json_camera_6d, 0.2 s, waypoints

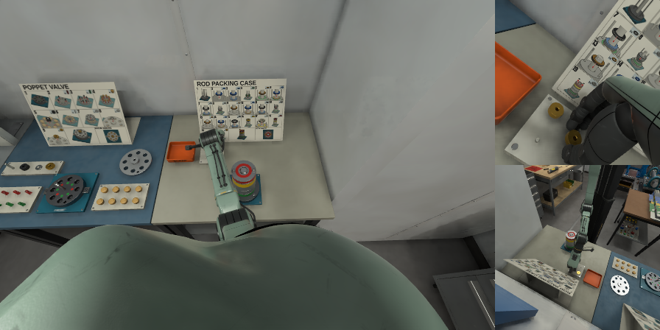R -158 -72 1043, 0 53 85, -4 -84 53, 29, tips 20 29 149, 31 69 151, 8 84 150, -13 48 80. Base. Head 34 58. Camera 878, 0 -53 -85
{"arm": {"position": [-0.158, -0.072, 1.043], "rotation": [-0.999, 0.030, -0.017, -0.035, -0.845, 0.534], "gripper": 0.029, "thumb": [0.020, 0.029, 0.149], "index": [0.031, 0.069, 0.151], "middle": [0.008, 0.084, 0.150], "ring": [-0.013, 0.048, 0.080]}, "base": [0.000, 0.000, 0.000], "head": [0.598, 1.010]}

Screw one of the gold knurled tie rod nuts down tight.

{"arm": {"position": [-0.158, -0.072, 1.043], "rotation": [-0.999, 0.030, -0.018, -0.035, -0.844, 0.534], "gripper": 0.026, "thumb": [0.020, 0.031, 0.149], "index": [0.031, 0.066, 0.150], "middle": [0.008, 0.084, 0.150], "ring": [-0.013, 0.048, 0.079]}, "base": [0.000, 0.000, 0.000], "head": [0.596, 1.010]}
